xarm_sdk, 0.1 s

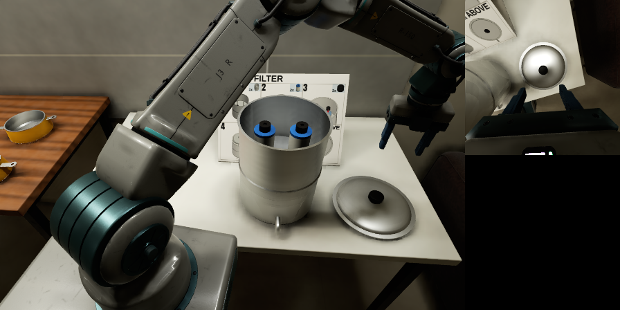R 469 -467 236, 0 1 -100, -12 -99 -1, 68. Base. Camera -96 -194 679, 71 18 -68, 21 -98 -4
arm.set_servo_cartesian([469.0, -467.2, 236.1, -179.6, -0.1, -6.9])
arm.set_gripper_position(525)
base.move(0.0, 0.0, 0.0)

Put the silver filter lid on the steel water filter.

arm.set_servo_cartesian([468.9, -466.9, 198.0, -180.1, 0.1, -0.4])
